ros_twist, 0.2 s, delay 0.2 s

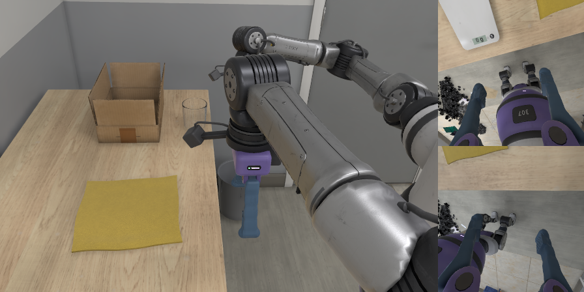R 394 -452 1027, 7 30 -95, -25 -92 -30, 100. L 445 -9 1130, 0 0 -100, 0 -100 0, 100. Camera 528 441 1543, -7 -83 -56, -100 6 3

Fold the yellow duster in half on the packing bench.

right_twist: {linear: {x: 0.119, y: 0.063, z: -0.112}, angular: {x: 0.13, y: 0.05, z: 0.13}}
right_gripper: {position: 0.100}
left_twist: {linear: {x: 0.000, y: 0.000, z: 0.000}, angular: {x: 0.00, y: 0.00, z: 0.00}}
left_gripper: {position: 0.100}
